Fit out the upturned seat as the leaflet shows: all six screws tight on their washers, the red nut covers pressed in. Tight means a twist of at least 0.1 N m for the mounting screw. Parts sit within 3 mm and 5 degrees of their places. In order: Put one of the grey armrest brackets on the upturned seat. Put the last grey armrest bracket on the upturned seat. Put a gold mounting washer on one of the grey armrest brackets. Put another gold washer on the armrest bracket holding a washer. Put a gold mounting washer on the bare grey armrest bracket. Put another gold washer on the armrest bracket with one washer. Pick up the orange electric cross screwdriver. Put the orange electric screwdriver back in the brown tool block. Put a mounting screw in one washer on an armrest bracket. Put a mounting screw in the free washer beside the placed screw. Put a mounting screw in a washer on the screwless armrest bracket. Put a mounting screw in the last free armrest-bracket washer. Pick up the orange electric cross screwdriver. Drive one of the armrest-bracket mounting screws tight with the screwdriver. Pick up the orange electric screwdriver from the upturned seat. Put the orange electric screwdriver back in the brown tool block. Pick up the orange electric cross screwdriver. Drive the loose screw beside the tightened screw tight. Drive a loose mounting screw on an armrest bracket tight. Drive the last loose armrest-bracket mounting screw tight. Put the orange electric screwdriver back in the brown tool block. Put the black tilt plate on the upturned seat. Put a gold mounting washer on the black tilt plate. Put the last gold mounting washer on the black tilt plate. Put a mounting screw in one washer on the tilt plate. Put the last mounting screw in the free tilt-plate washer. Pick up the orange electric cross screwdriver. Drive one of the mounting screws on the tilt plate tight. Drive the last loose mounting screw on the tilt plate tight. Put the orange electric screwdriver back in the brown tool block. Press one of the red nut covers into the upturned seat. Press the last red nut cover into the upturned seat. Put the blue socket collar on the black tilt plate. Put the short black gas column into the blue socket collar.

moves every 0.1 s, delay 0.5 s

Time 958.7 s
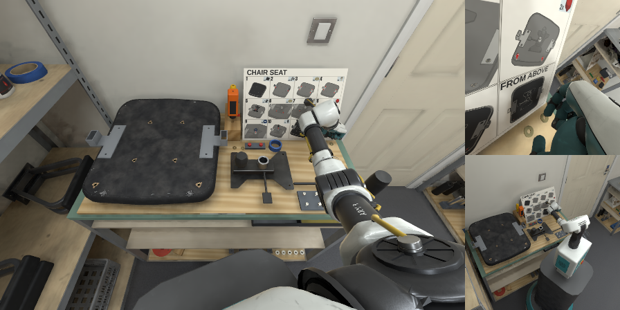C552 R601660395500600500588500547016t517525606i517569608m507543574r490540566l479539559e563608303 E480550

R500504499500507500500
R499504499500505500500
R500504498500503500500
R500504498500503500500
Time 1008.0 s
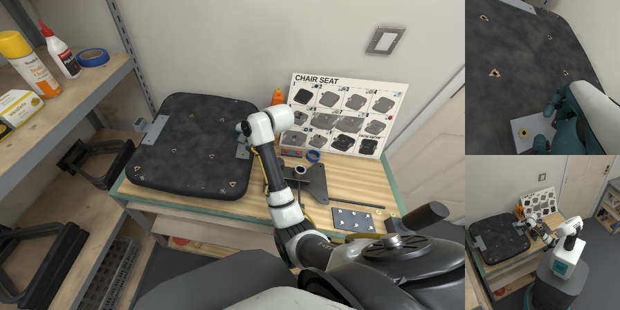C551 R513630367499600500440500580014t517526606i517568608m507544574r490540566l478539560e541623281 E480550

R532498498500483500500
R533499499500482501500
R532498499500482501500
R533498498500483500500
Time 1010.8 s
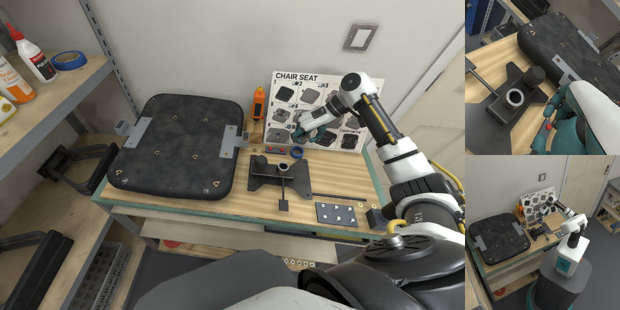C552 R566628368500600500400500495014t517526606i517568608m507544574r490540566l478539560e598592295 E480550

B485470471
B488474475
B490479480
B493485486
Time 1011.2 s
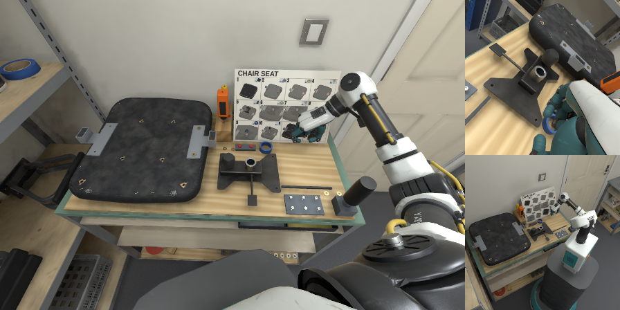C551 R567623363500600500400500495014t517526606i517568608m507544574r490540566l478539560e599587291 E480550

B496492492
hold
hold
hold
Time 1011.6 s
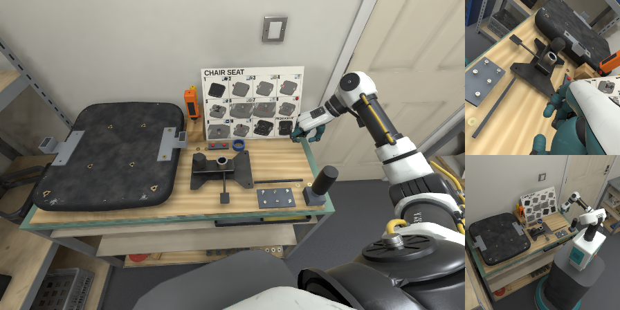C551 R564627368500600500400500496014t517526606i517568608m507544574r490540566l478539560e596591295 E480550

hold
hold
hold
hold
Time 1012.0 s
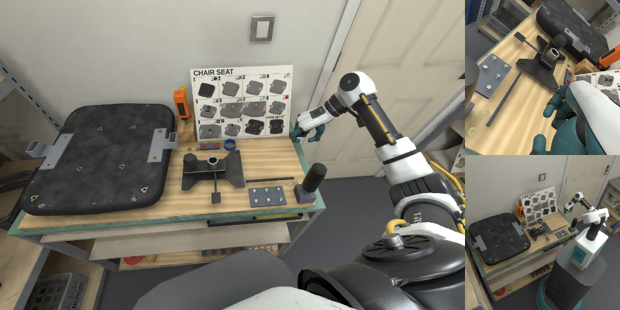C551 R561628368500600500400500494014t517526606i517568608m507544574r490540566l478539560e597593295 E480550

hold
R500503496i500501500
R501509492500499500500
R502516488500498501500
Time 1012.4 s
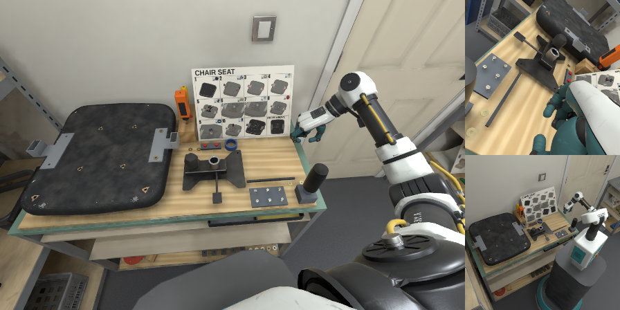C551 R561631363500600500400500495014t517526606i517568608m507544574r490540566l478539560e596596289 E480550

R503520485500497501500
R504524482500497501500
R505526480500497501500
R505527481500497501500
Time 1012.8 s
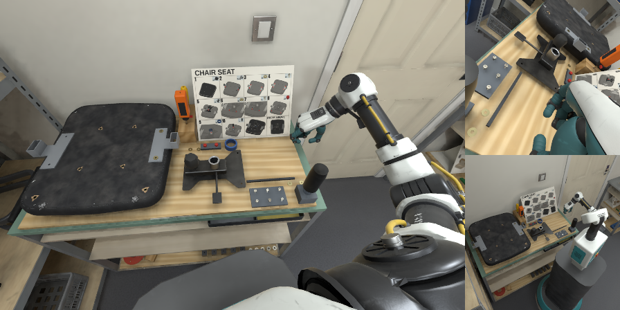C551 R561632362500600500400500495015t517526606i517568608m507544574r490540566l478539560e596596289 E480550

R504527482
R503527485500499500500
R502527486500499500500
R501526488
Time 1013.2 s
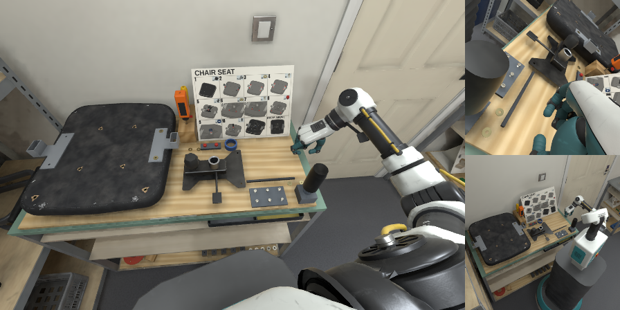C551 R562642356499600500400499491015t517526606i517569608m507544574r490540566l478539560e600595284 E480550

R501522490
R501517493
R500511495
R499505496
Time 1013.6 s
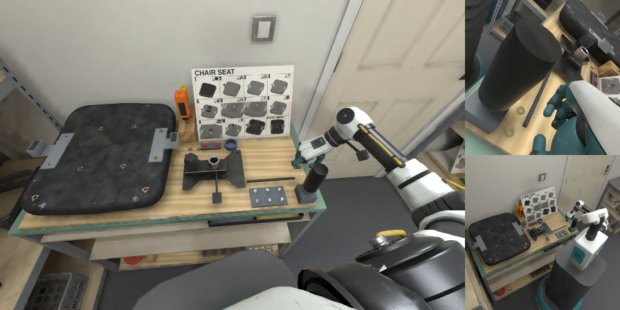C551 R564653350498600499401498488015t517526606i517569608m507544574r490540566l478539560e603596278 E480550

R499501498
hold
hold
R499501500
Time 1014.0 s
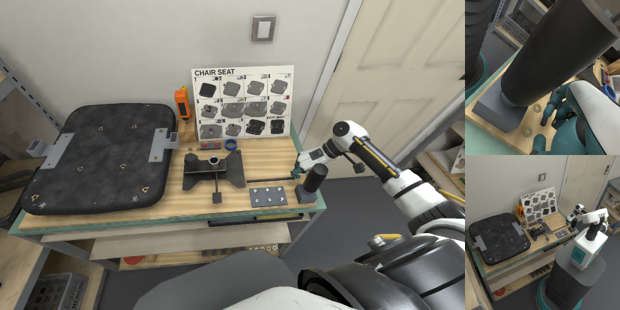C551 R565662346498600499401497488015t517526606i517569608m507544574r490540566l478539560e602600275 E480550

R499504500
R499506500
R499508500
R500508500
R500507500
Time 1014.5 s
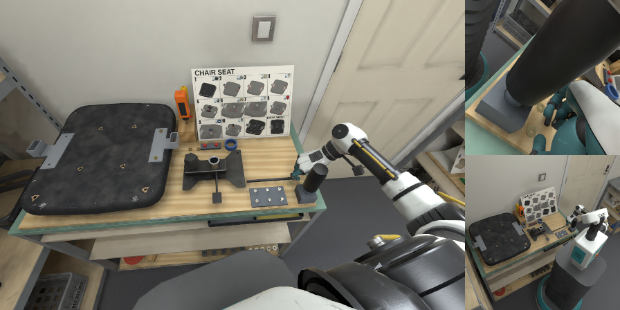C551 R565664346498600499401498488015t517526606i517569608m507544574r490540566l478539560e601600274 E480550

R500504499
R499502499
hold
hold
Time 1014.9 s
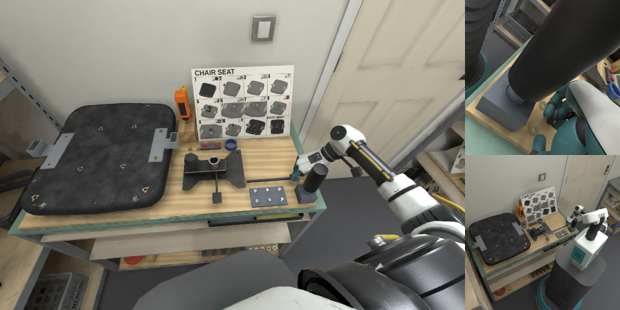C551 R565667346498600499401497488015t517526606i517569608m507544574r490540566l478539560e599603274 E480550

hold
R499499500
R499500500
R499500499
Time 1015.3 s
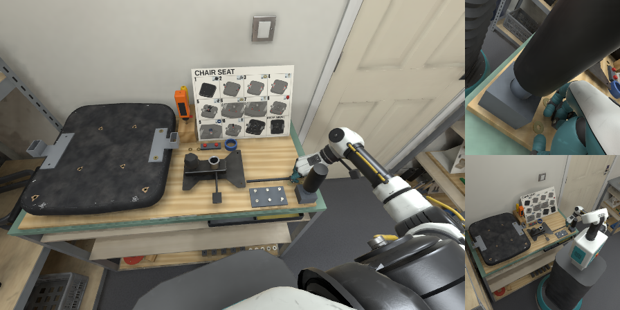C551 R565669346498600499401497488015t517526606i517569608m507544574r490540566l478539560e598605274 E480550

R499500499
hold
R499500499
hold
R499500499
